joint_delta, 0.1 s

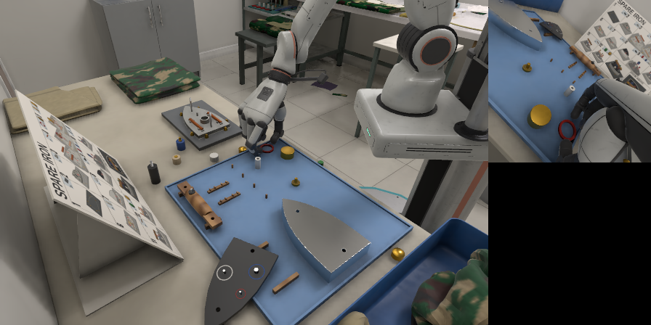R joints -3 14 137 76 32 -134, 480 139 9, 0 0 -100, 60 80 0, 28, tips 23 32 155, 23 101 156, 9 62 106, -14 57 94, -30 55 84. Torso joints 466. Base. Camera 475 902 551, 7 -79 -61, -100 -8 -2

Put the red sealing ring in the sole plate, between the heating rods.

R499505500512499488501t500500500i500500500m500500500r500500500l501500500
